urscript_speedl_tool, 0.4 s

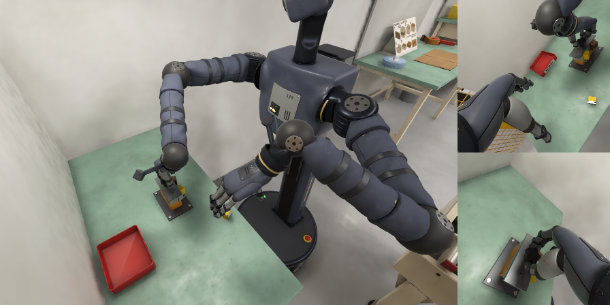R -225 617 523, 0 100 0, -59 0 80, 30, tips 15 30 125, 24 74 125, 7 74 125, -10 40 66, -21 39 60. L 18 474 340, 0 100 0, 98 0 20, 96, tips 15 12 123, 21 -106 124, 4 -106 125, -13 -107 122, -28 -104 102. Base. Camera 737, -1 68 74, 100 1 0

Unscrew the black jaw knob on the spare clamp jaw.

speedl(in_tool([0.000, 0.000, 0.000, 0.00, 0.00, 0.00]), a=5) # right
rq_move(232) # right
set_thumb([0.007, 0.055, -0.022]) # right
set_index([-0.002, -0.033, -0.005]) # right
set_middle([-0.003, -0.030, -0.012]) # right
set_ring([0.000, 0.000, -0.012]) # right
set_little([0.001, 0.002, -0.008]) # right
speedl(in_tool([0.000, 0.000, 0.000, 0.00, 0.00, 0.00]), a=5) # left
rq_move(0) # left
set_thumb([0.000, 0.000, 0.000]) # left
set_index([0.000, 0.000, 0.000]) # left
set_middle([0.000, 0.000, 0.000]) # left
set_ring([0.000, 0.000, 0.000]) # left
set_little([0.000, 0.000, 0.000]) # left
set_base([0.000, 0.000, 0.000])
